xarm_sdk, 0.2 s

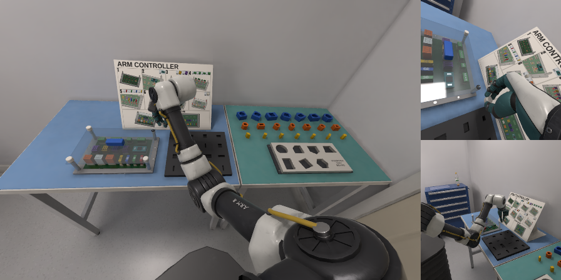R 640 -223 109, 0 0 -100, 96 28 0, 9, tips 14 34 124, 24 57 125, 5 60 125, -10 43 56, -22 42 51. Base. Head -36 40. Camera 136 -53 574, 51 -45 -73, -58 -81 9
arm.set_servo_cartesian([639.5, -222.6, 109.3, -180.0, 0.0, 106.5])
arm.set_gripper_position(80)
arm.move_thumb(13.9, 34.5, 123.9)
arm.move_index(23.6, 57.2, 125.2)
arm.move_middle(5.3, 59.9, 125.0)
arm.move_ring(-10.2, 42.8, 56.1)
arm.move_little(-21.8, 41.8, 51.2)
base.move(0.0, 0.0, 0.0)
head.move(-35.9, 39.9)

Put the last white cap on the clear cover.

arm.set_servo_cartesian([651.1, -202.9, 106.9, -180.0, 0.1, 107.5])
arm.set_gripper_position(0)
arm.move_thumb(15.9, 57.4, 114.9)
arm.move_index(21.5, 46.2, 120.9)
arm.move_middle(5.2, 48.1, 119.7)
arm.move_ring(-10.6, 42.4, 55.7)
arm.move_little(-21.4, 41.7, 51.1)
